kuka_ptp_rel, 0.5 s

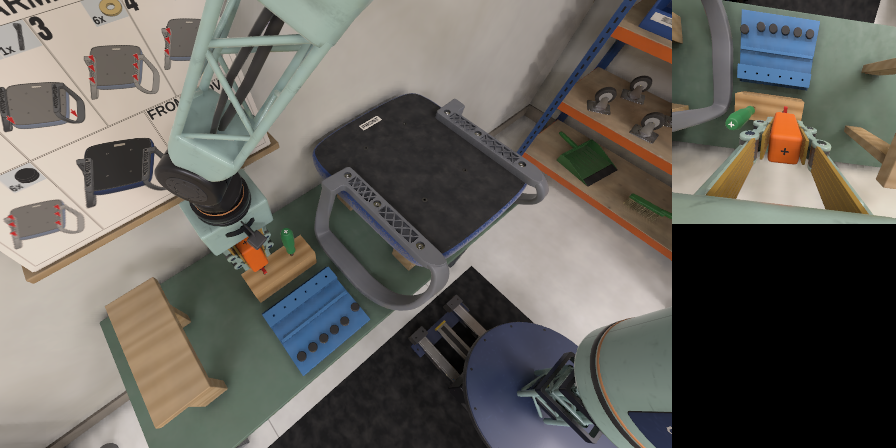R joints 57 56 88 -6 32 39, 509 -763 192, -1 -8 -100, 100 -1 -1, 41. Torso joints 155. Base. Camera 544 -409 841, -31 -39 -87, -78 63 -1

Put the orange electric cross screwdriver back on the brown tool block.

PTP_REL {A1 -0.06, A2 1.56, A3 -0.20, A4 -0.22, A5 -1.33, A6 0.31}
GRIP(20.6)
